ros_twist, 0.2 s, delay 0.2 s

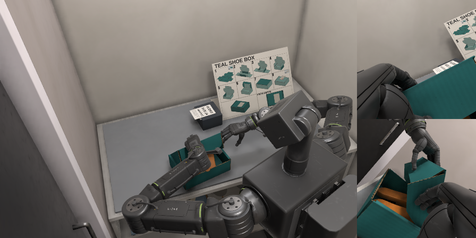R 461 -119 117, 17 43 -89, 33 83 46, 70, tips 13 -2 104, 18 81 106, 4 80 105, -11 81 102, -23 82 89. L 488 26 178, 31 -43 -85, -90 15 -41, 38, tips 13 -14 104, 17 -64 105, 4 -65 105, -11 -66 102, -23 -66 91. Base. Camera -301 579 1203, 64 -38 -67, -57 -81 -9

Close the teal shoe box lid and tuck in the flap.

right_twist: {linear: {x: -0.002, y: 0.003, z: -0.016}, angular: {x: 0.00, y: 0.00, z: 0.00}}
right_gripper: {position: 0.071}
right_thumb: {thumb_x: 0.000, thumb_y: 0.000, thumb_z: 0.000}
right_index: {index_x: 0.000, index_y: 0.000, index_z: 0.000}
right_middle: {middle_x: 0.000, middle_y: 0.000, middle_z: 0.000}
right_ring: {ring_x: 0.000, ring_y: 0.000, ring_z: 0.000}
right_little: {little_x: 0.000, little_y: 0.000, little_z: 0.000}
left_twist: {linear: {x: -0.015, y: 0.006, z: -0.015}, angular: {x: -0.04, y: -0.16, z: 0.00}}
left_gripper: {position: 0.035}
left_thumb: {thumb_x: 0.000, thumb_y: 0.000, thumb_z: 0.000}
left_index: {index_x: 0.000, index_y: 0.000, index_z: 0.000}
left_middle: {middle_x: 0.000, middle_y: 0.000, middle_z: 0.000}
left_ring: {ring_x: 0.000, ring_y: 0.000, ring_z: 0.000}
left_little: {little_x: 0.000, little_y: 0.000, little_z: 0.000}
cmd_vel: {linear: {x: 0.000, y: 0.000}, angular: {z: 0.00}}
